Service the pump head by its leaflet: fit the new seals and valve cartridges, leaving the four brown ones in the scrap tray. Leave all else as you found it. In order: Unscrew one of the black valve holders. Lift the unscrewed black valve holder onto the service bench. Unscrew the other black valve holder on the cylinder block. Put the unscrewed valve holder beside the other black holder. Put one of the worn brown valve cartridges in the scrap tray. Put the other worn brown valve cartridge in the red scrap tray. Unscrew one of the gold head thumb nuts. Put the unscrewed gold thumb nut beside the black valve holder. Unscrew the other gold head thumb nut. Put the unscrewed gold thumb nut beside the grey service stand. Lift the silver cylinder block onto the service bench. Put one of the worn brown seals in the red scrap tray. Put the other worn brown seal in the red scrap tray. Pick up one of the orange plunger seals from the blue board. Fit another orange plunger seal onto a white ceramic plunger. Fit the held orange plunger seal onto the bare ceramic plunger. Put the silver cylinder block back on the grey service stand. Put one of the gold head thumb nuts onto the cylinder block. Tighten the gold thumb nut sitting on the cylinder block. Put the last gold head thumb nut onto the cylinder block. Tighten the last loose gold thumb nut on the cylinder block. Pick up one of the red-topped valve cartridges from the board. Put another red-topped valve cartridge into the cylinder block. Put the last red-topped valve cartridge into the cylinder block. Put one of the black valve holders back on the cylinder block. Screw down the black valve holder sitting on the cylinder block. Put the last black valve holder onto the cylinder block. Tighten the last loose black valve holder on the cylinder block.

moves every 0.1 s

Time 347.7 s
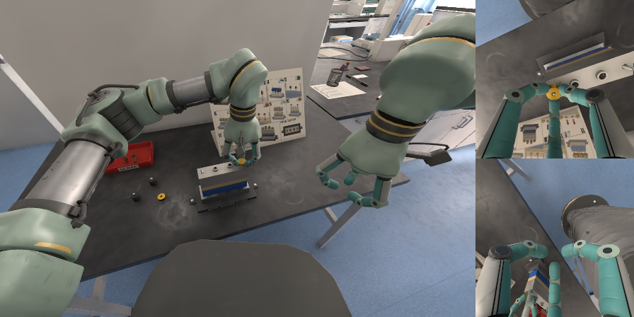C545 R555577302500600500431500427024t500480632i518510633m483510632e621538290 L503592338500600499410499456019t500516646i516491647m485491646e435549326 E503545

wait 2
L498499499500501499500
L498498499500503500500
L498498498500505500500
L498498498500508500500
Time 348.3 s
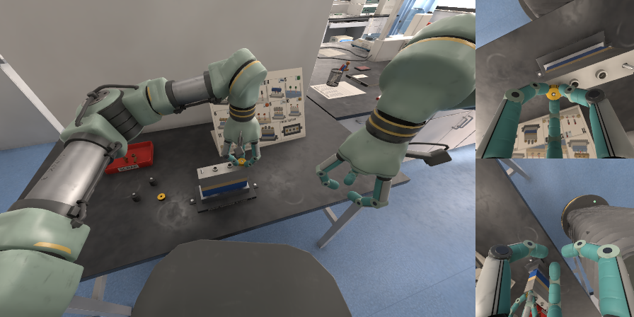C545 R555577302500600500431500427024t500480632i518510633m483510632e621538290 L502592338500600499409500458019t500516646i516490647m485491646e435549326 E503545

L498498498500518500500
L498498498500531500500
L498498499500548500500
L498499499500561500500t500493497i489509494m510507495e499490499
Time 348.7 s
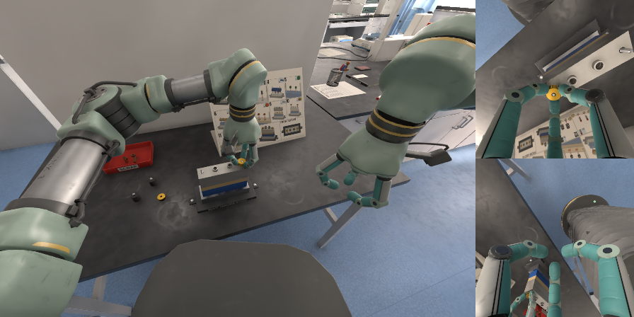C545 R555577302500600500431500427024t500480632i518510633m483510632e621538290 L502592338500600499401500486019t500516646i515490646m484491646e435546326 E503545

L498499499500570500500
L498498498500573500500
L498498498500575500500
L498498498500575500500i490510494m512505495
